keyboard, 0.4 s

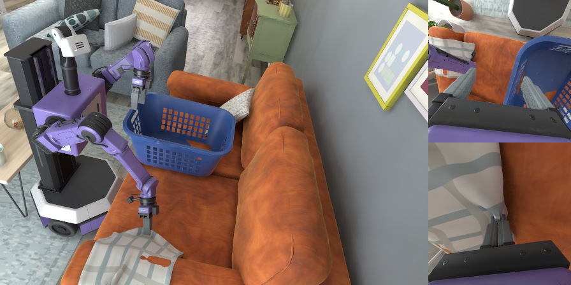R -84 1124 645, 13 78 -61, 25 57 78, 5. L -205 736 1031, -4 95 -31, 12 31 94, 94. Camera 1202, 12 65 75, 98 -18 0

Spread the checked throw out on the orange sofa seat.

R> d2 f15 w18 i4 q1 l1 x1
